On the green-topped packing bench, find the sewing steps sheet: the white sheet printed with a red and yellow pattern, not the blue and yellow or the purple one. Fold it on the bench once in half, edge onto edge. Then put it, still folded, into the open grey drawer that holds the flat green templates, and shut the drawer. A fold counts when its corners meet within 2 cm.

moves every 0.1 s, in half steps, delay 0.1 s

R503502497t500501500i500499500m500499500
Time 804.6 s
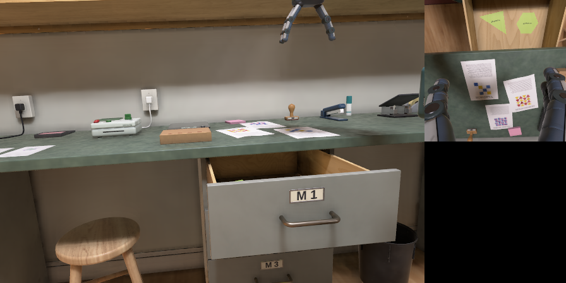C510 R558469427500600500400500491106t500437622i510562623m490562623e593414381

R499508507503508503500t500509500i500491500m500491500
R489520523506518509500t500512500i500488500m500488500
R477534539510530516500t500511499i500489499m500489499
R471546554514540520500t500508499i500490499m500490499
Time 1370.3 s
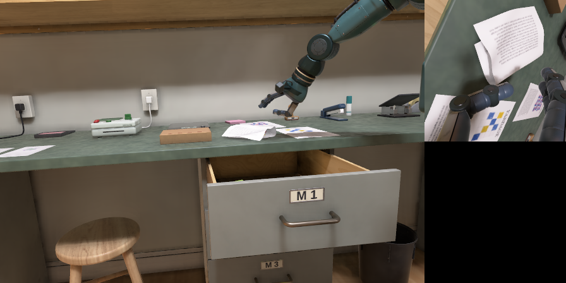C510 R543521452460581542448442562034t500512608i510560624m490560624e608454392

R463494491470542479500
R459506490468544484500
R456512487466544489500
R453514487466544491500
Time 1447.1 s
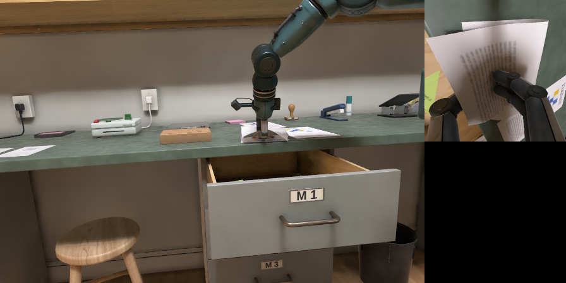C510 R532533446504588547508453588008t500482621i510505621m490505622e573455395

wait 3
R503504500492500500500
R503506503483500503500
R501506504480500503500
R503506503479500501500
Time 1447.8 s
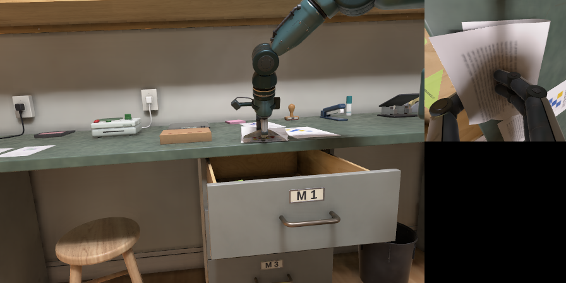C510 R532533446503591541508459591008t500483621i510505622m490505622e573454397

R503508503479500501500
R503508503480500500500
R503508503484500501500
R504506501489500500500
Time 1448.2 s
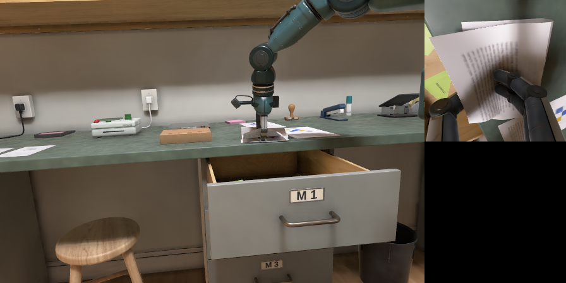C510 R532534447502596526508474596008t500482621i510505622m490505622e573455402

R504506499494500500500t500496501
R504506499
hold
hold
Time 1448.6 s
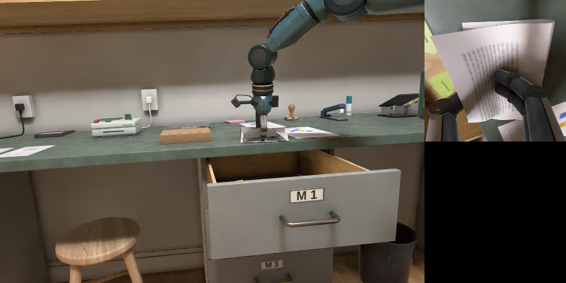C510 R532534447501598521508479597009t500482621i510505622m490505622e573455403

R504508499492500500500
R504510501483500500500
R503510503480500500500
R504512501480500500500
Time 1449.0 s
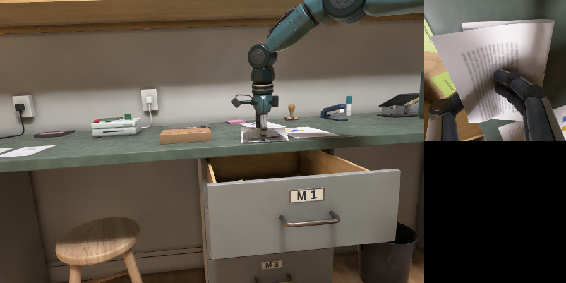C510 R532535447501599513509487599010t500481621i510505622m490505622e572458406

R504512501483500500500
R504510499489500500500
R504510499494500500500
hold
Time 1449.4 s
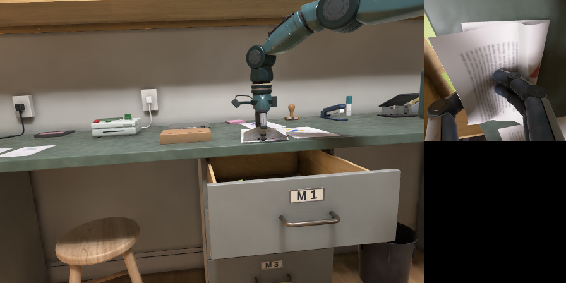C510 R532535448500600502509498600010t500481621i510505622m490505622e571461408

hold
Ri500509501m500509501
Ri500513501m500513501
Ri500513501m500513501
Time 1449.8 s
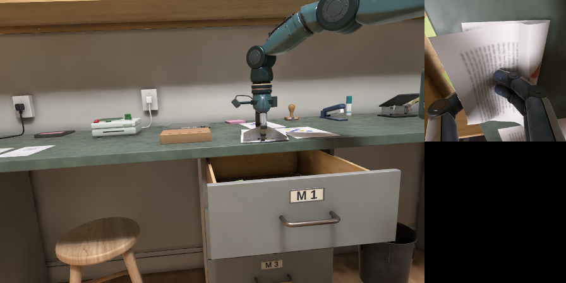C510 R532535448500600501509499600012t500481621i510507622m490507622e571462409

Ri500515502m500515502
hold
Ri500509501
hold
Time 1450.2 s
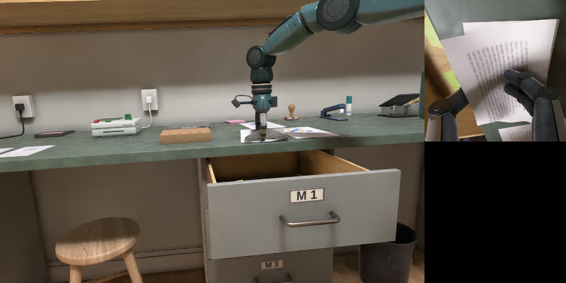C510 R532535448500600501508499600021t500481621i510517622m490517622e571462409

hold
hold
hold
R504508496504500499500
R504508496507500499500
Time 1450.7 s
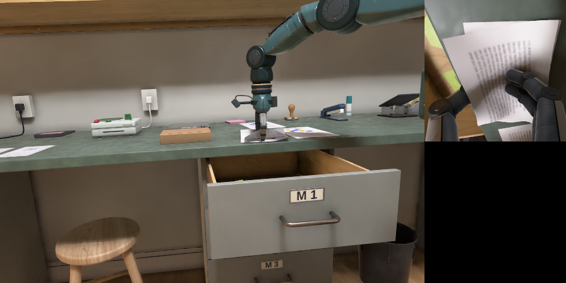C510 R532535448500600501508499600023t500481621i510519622m490518622e571462409

hold
hold
R504508499501502499500
Ri500508500m500508500
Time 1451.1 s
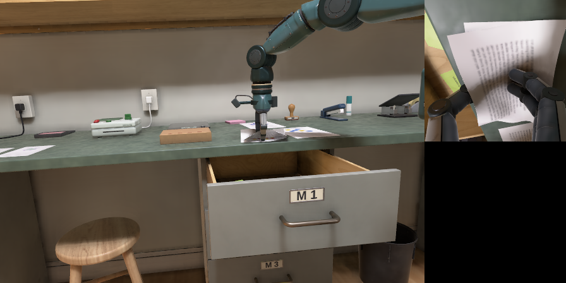C510 R532535447500600504508496600026t500481621i510523623m490521623e572460408

R504508499501500499500m500510500
hold
hold
hold
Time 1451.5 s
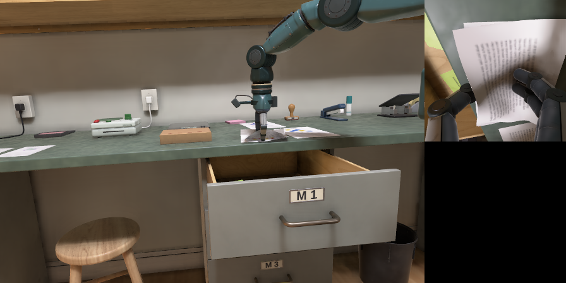C510 R532535448500600505509495600033t500481621i510529623m490528623e571460408

hold
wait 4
R504508499503500508500
R507508499506500517500
R508508497507500521500t500497502
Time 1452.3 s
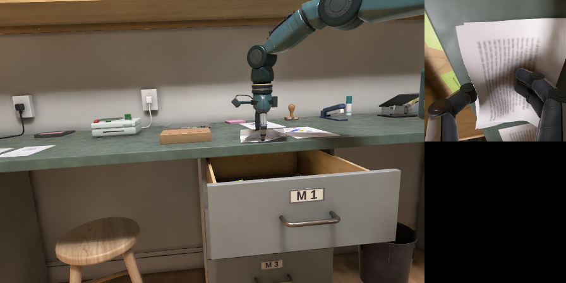C510 R532535448497600505509495599035t500481621i510530623m490529623e573459408

R508508497506502523500t500495503
R506508497504500518500t500493504
R506508497503500511500t500491504
Rt500490504
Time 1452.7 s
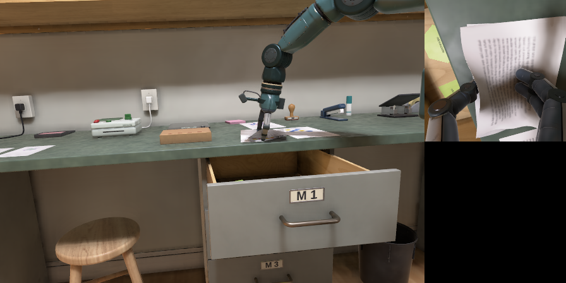C510 R532534448481598509510492599036t500480622i510530623m490530623e581454407

Rt500490502
Rt500490501
Rt500490500
Rt500490499
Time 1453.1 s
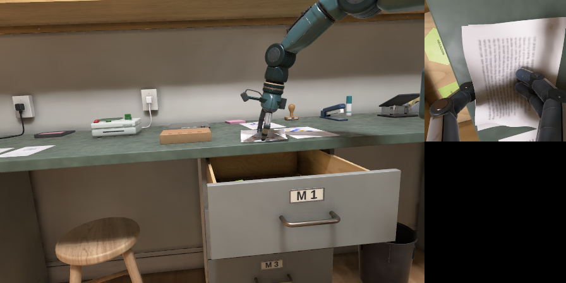C510 R533534448479597510511492599037t500479623i510530623m490530623e582454407

Rt500491499i500492500
Rt500494500i500488502
Rt500498501i500488501
Rt500501503i500487501
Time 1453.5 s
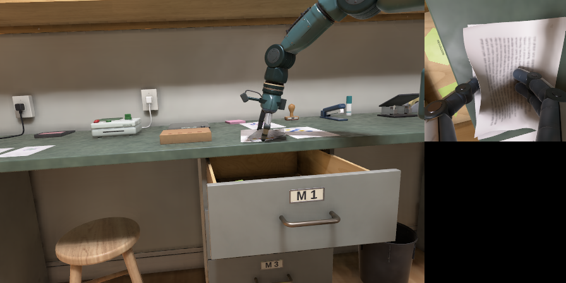C510 R532535448479597510511492599037t500476621i510523624m490531623e582454407

Rt500504504i500488499
Rt500506504
Rt500506503
Rt500505501
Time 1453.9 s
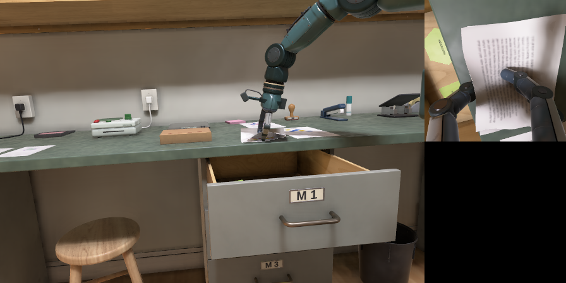C510 R532534447479597510511493599028t500479624i510512624m490531623e582454407

R501514501503500500500t500502499
Rt500500496
Rt500495495
Rt500492494
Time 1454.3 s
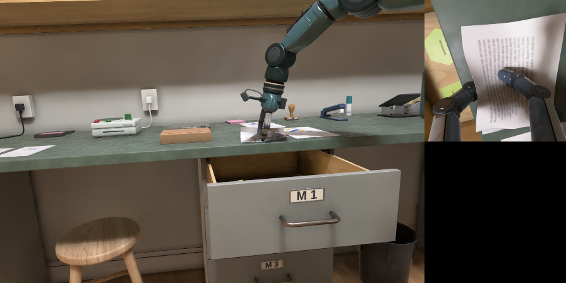C510 R532534447479597510511492599025t500481623i510510623m490531623e582454407

hold
Rt500495499
Rt500501503
R503506497t500504504
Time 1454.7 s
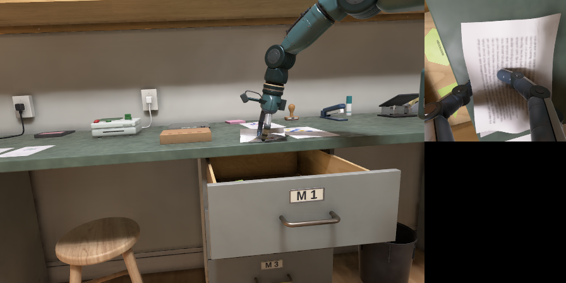C510 R532535448479597511511492599032t500474618i510509623m490530622e582454407

Rt500506504
Rt500510504
R503510500t500510504
Rt500512502
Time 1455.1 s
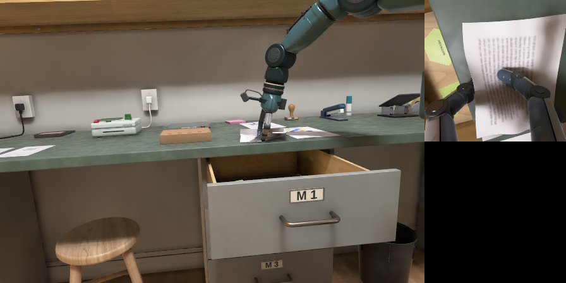C510 R532534447479597510511492599027t500478623i510509623m490531623e582453407

hold
Rt500505498
Rt500496495
Rt500491495
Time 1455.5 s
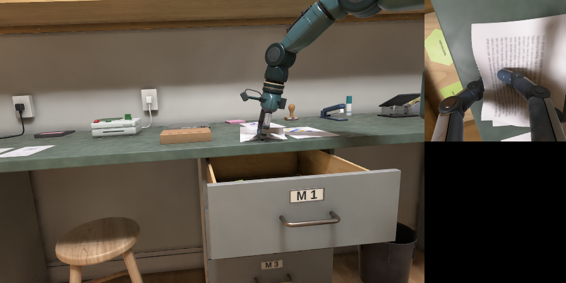C510 R532534447478597510511492599019t500486624i510509623m490531623e582453407

Rt500491495
Rt500487497
Rt500490500
Rt500498503
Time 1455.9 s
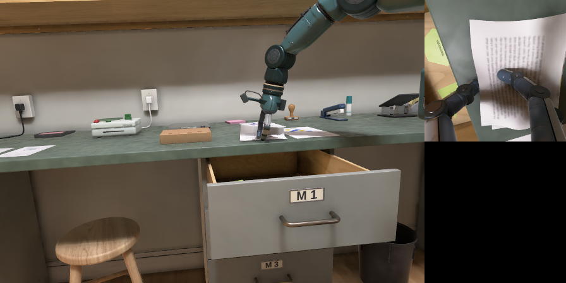C510 R532535448479597511511491599030t500475618i510509623m490530622e582454407

Rt500504504
Rt500510505
Rt500509505
Rt500509504
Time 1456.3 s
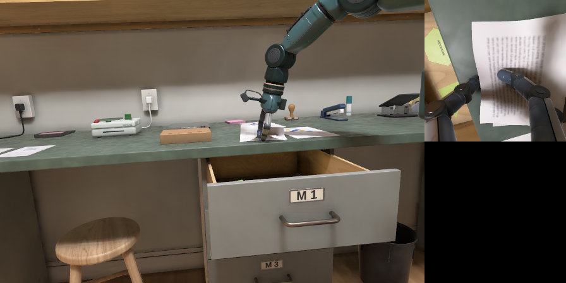C510 R532534447479597510511492599031t500475622i510509623m490531623e582454407

Rt500511502
Rt500510499
Rt500508495
Rt500497495
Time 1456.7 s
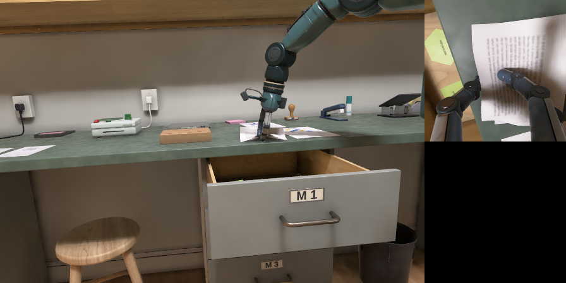C510 R532534447478597510511492599022t500484625i510509623m490531623e582454407

Rt500491495
Rt500490495
Rt500485497
Rt500492501
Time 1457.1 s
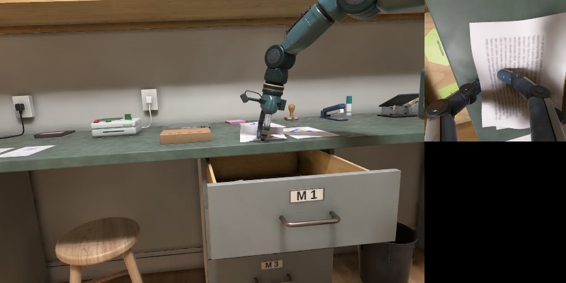C510 R532535448479597510511492599026t500479619i510509623m490530622e582454407

Rt500500504m500500501
Rt500505504
Rt500510504
Rt500509505
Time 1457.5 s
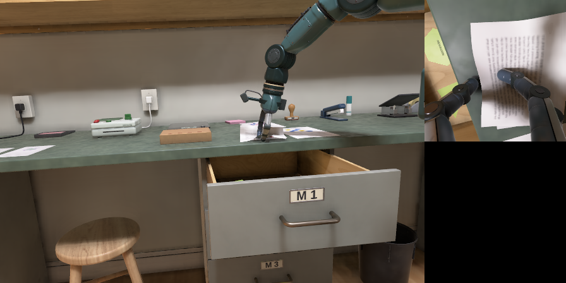C510 R532535447479597510511492599032t500473621i510509623m490531623e582454407

Rt500509504
Rt500511502
Rt500510499
Rt500507496
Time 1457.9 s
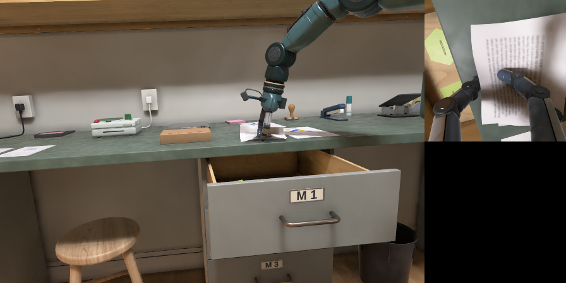C510 R532534447478597510511492599026t500480625i510509623m490530623e582453407

Rt500498495
Rt500491495
Rt500491495
Rt500486497
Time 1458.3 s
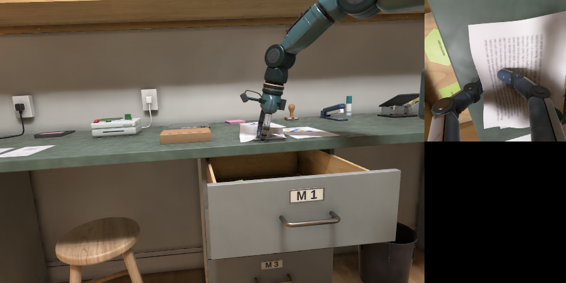C510 R532535448479597510511492599022t500484620i510509623m490530623e582454407

Rt500495501
Rt500500504
R503506497497500494500t500505504
R503506497492500486500t500506504
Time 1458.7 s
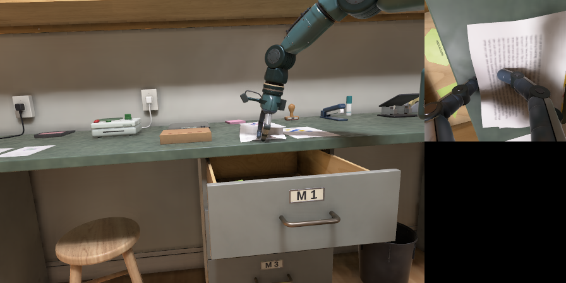C510 R532535448479597511511491599031t500474619i510509623m490530623e582454407

R501508501489500480500t500509504
R501508501489500480500t500510503
R501508501489500480500t500510502
R501510501490500479500t500506499
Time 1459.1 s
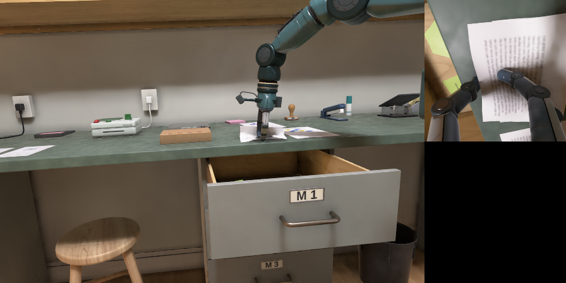C510 R532534447490599503510498599025t500480624i510509623m490530623e576457409

R501510501492498480500t500500497
R501508501492498480500t500491495
R501506499493500482500t500491495
R503506494t500495499e468566487
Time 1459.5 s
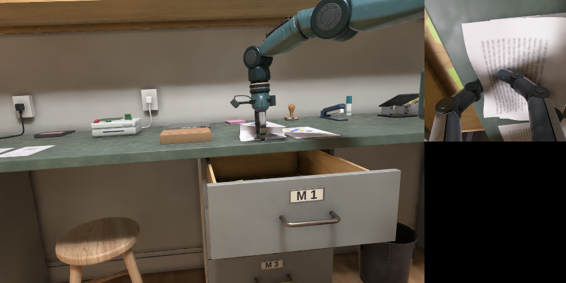C510 R532535448506600494509506599024t500481621i510508623m490529623e565472408

R506506492499500496500t500499501e483544489
Rt500501502e492520494
hold
hold
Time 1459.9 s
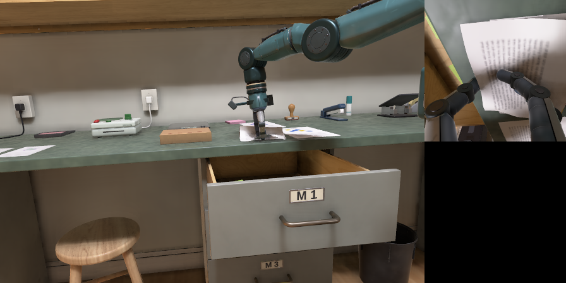C510 R532535448509599493509506599027t500478621i510508623m490529623e563478407

hold
hold
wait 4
R503506500500500503500e500446503
R506506497501500507500
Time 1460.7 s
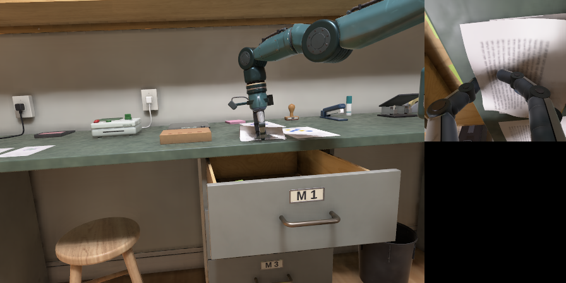C510 R531535448508599493509506599025t500478622i510508622m490528623e563478407

R510504490503500508500
R509504492501500510500
R507504496501500513500
R507504496504500518500
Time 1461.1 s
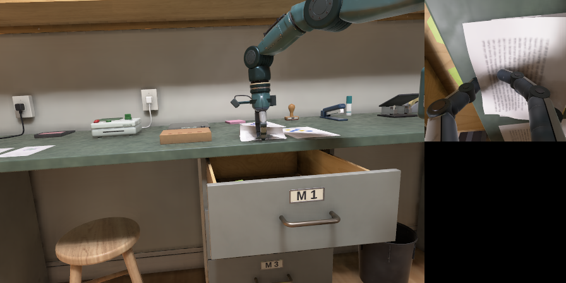C510 R532535448501600495509505600026t500478622i510509623m490529623e564460407

R507504496504500518500
R507504496503500514500
hold
hold
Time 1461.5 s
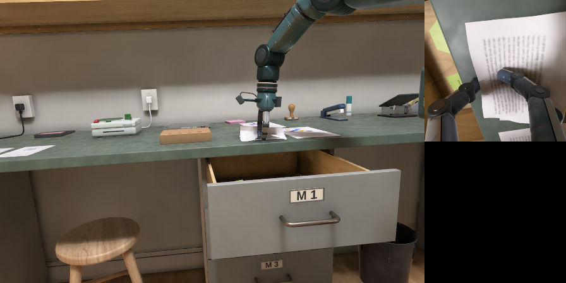C510 R533534448489599499508502600026t500478622i510509623m490529623e568452407

hold
Ri500503500
Ri500513500
Ri500514500
Ri500515500
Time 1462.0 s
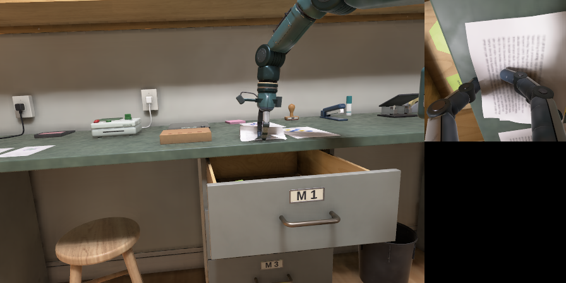C510 R533534448489599499508502600031t500478622i510518623m490529623e568451407

Ri500516500
Ri500513500
hold
hold
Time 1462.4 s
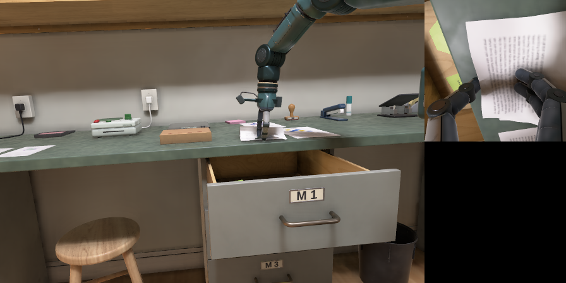C510 R533534448489599499508502600037t500478622i510531623m490529623e568451407

hold
hold
R501506496496500496500
R500504497492500491500
R501504499493500490500
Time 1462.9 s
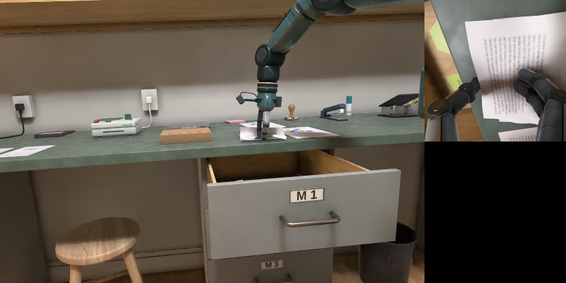C510 R532534448490600498508503600039t500478622i510533623m490529623e568452407

R503506497496500493500
hold
hold
hold
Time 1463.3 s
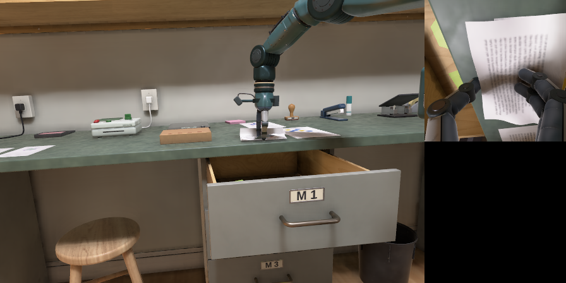C510 R532534448495600495508506599039t500478622i510534623m490530623e567456408

Rt500506500
Rt500514500
hold
Rt500509500
hold
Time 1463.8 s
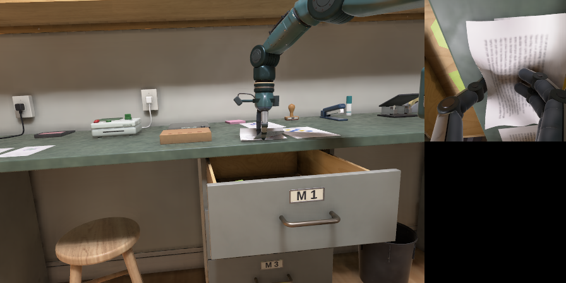C510 R532534448495600495508506599027t500490622i510534623m490530623e567456408

hold
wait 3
Rt500483500
Rt500479502
Rt500478501
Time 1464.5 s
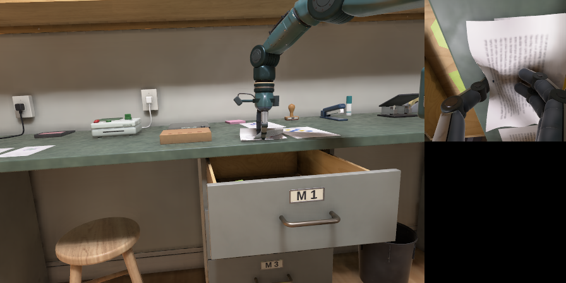C510 R532534448495600495508506599032t500485623i510534623m490530623e567456408

Rt500477499
hold
Rt500489499
hold
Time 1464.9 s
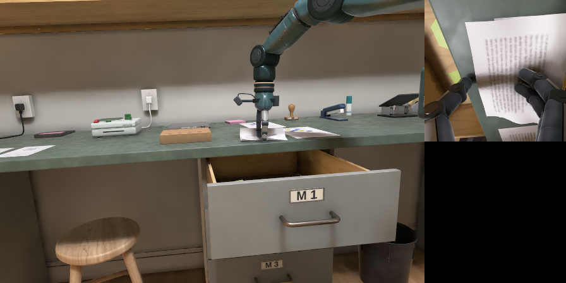C510 R532534448495600495508506599055t500462623i510534623m490530623e567456408

hold
hold
R504506490500498497500
R504506484503496497500
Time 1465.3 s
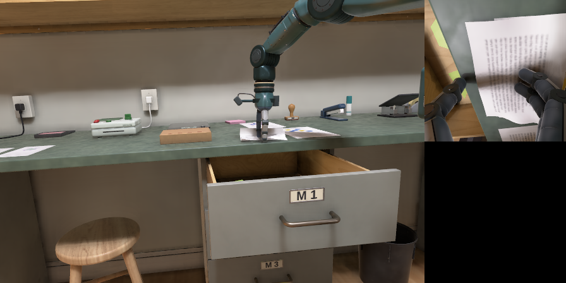C510 R532534448495600495508506600060t500458622i510534623m490530623e567456408

R504508479507496499500
R506508475507494499500
R506508472504492499500
R504508473504492499500
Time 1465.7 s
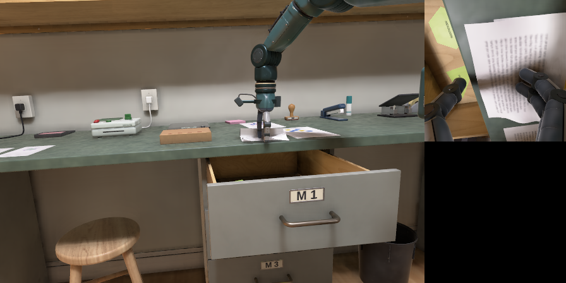C510 R533535443496600500503500600061t500458622i510535623m490531623e566449404

R504508473506492497500
R506510472507492496500
R506512472514490497500
R504514473521490496500
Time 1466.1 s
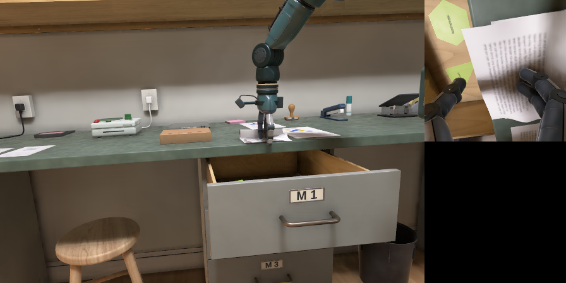C510 R533535439498600507498493600062t500458622i510535623m490532623e565445401

R503514477525494494500
R504514484527498496500
R503514489527498496500
R504514490527498496500
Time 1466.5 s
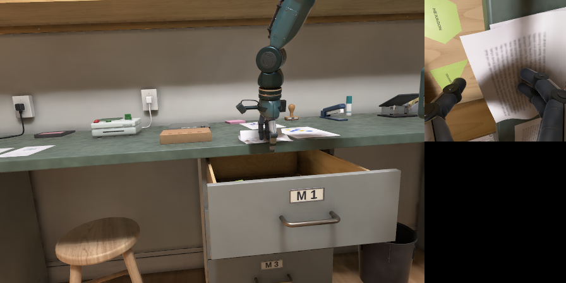C510 R534537436500596527493474596063t500458622i510535623m490534623e561440395

R503512492527500496500
R503512492528500497500
R503514494530498496500
R503512494528498497500
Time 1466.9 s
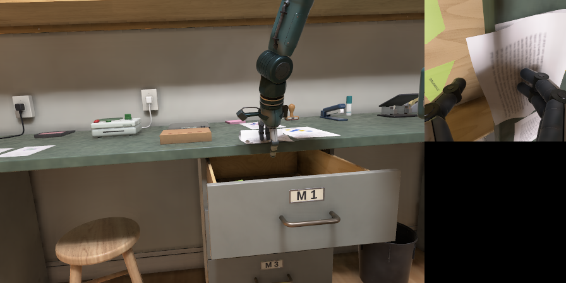C510 R534539435502589546491454589062t500457622i510535623m490533623e555441388

R503510497524498499500
R503508497517500500500e487506493
R503506497508500500500
R503504500
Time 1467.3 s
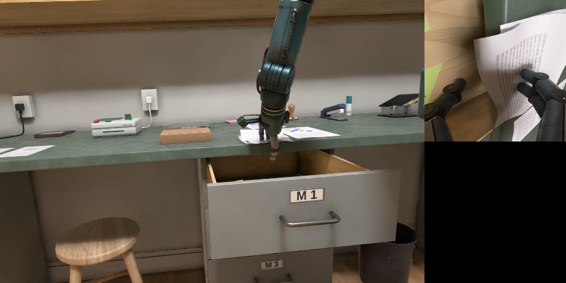C510 R534540435503581559490441580062t500457622i510535623m490533623e551444384

hold
hold
R504498499500498500500
R506492497500496500500
R506490500501492504500
